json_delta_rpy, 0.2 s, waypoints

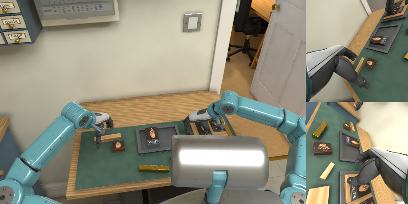R 535 -100 965, 0 0 -100, 61 79 0, 56, tips 15 12 125, 21 83 126, 4 82 125. L 520 281 1032, 0 0 -100, -90 43 0, 89, tips 15 5 125, 21 -99 126, 4 -99 125. Camera -155 171 1729, 77 -10 -63, -15 -99 -3

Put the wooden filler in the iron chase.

{"right": {"position": {"x": -14.6, "y": -9.2, "z": -0.1}, "rotation": {"roll": 0.0, "pitch": 0.0, "yaw": -7.4}, "grip": 0.60, "thumb": {"thumb_x": 0.0, "thumb_y": -1.2, "thumb_z": 0.0}, "index": {"index_x": 0.0, "index_y": -0.5, "index_z": 0.1}, "middle": {"middle_x": 0.0, "middle_y": 0.9, "middle_z": 0.0}}, "left": {"position": {"x": -0.1, "y": 0.1, "z": 0.0}, "grip": 0.94, "thumb": {"thumb_x": -0.1, "thumb_y": 0.0, "thumb_z": 0.0}, "index": {"index_x": -0.1, "index_y": 0.1, "index_z": 0.0}, "middle": {"middle_x": 0.0, "middle_y": 0.2, "middle_z": 0.0}}}
